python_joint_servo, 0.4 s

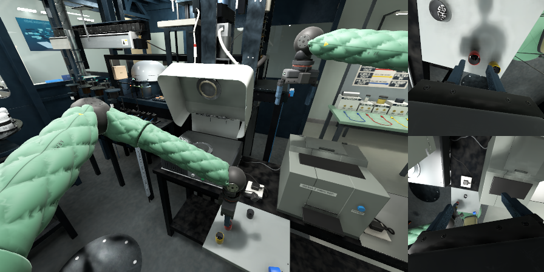R joints 122 50 -106 93 -69 97 -138, 792 -333 1244, 0 0 -100, 0 -100 0, 110. L joints 98 17 -116 117 86 -65 -10, 565 -83 825, 0 0 -100, -95 33 0, 48. Torso joints 636. Base. Head 2 28. Camera 148 1 1425, 88 3 -47, 4 -100 0
right.servo_j([2.132, 0.871, -1.859, 1.627, -1.212, 1.700, -2.414])
right.gripper.move(0.110)
left.servo_j([1.715, 0.301, -2.028, 2.044, 1.499, -1.141, -0.174])
left.gripper.move(0.048)
torso.move(0.636)
base.move(0.000, 0.000, 0.000)
head.move(0.038, 0.488)

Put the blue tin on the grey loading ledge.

left.servo_j([1.672, 0.295, -2.051, 2.011, 1.456, -1.122, -0.182])
